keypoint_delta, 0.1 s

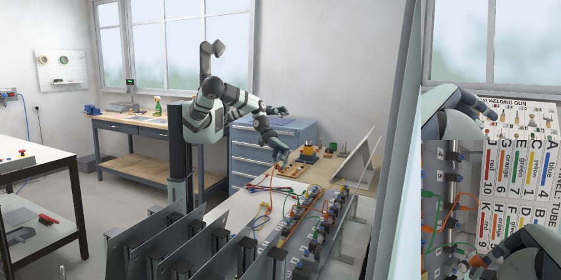R 266 387 1078, -23 76 -61, 95 5 -31, 1, tips 17 30 105, 13 50 106, 6 38 52, -8 36 47. L 470 313 1837, 30 42 -86, -89 45 -9, 17, tips 13 -19 105, 13 -60 105, 6 -37 62, -8 -34 55. Base. Camera 632, 0 25 97, 100 1 0

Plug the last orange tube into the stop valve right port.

R519546472495488487486487488t499518493i504480492m500500501r500500500 L500500500497502500505498501t500500500i500499500m500500500r500500500 B500500500
